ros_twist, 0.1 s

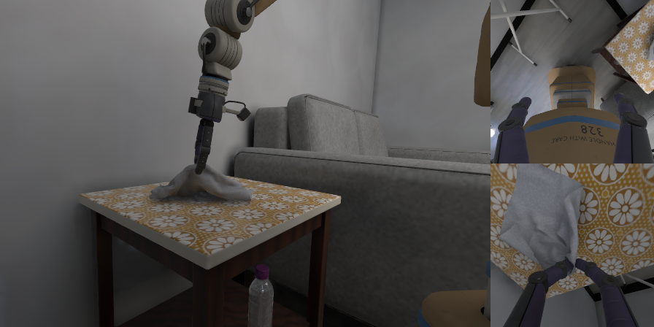R 432 -455 581, 17 -3 -98, -21 97 -7, 0, tips 0 -5 148, 0 11 148. L 284 -10 919, 0 0 -100, 0 -100 0, 126, tips 0 75 146, 0 -74 147. Camera 386 98 650, -9 -99 -11, -100 9 3

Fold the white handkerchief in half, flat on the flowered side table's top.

right_twist: {linear: {x: -0.010, y: 0.074, z: -0.059}, angular: {x: -0.06, y: -0.09, z: -0.45}}
right_gripper: {position: 0.000}
right_thumb: {thumb_x: 0.000, thumb_y: 0.000, thumb_z: 0.000}
right_index: {index_x: 0.000, index_y: 0.000, index_z: 0.000}
left_twist: {linear: {x: 0.000, y: 0.000, z: 0.000}, angular: {x: 0.00, y: 0.00, z: 0.00}}
left_gripper: {position: 0.126}
left_thumb: {thumb_x: 0.000, thumb_y: 0.000, thumb_z: 0.000}
left_index: {index_x: 0.000, index_y: 0.000, index_z: 0.000}
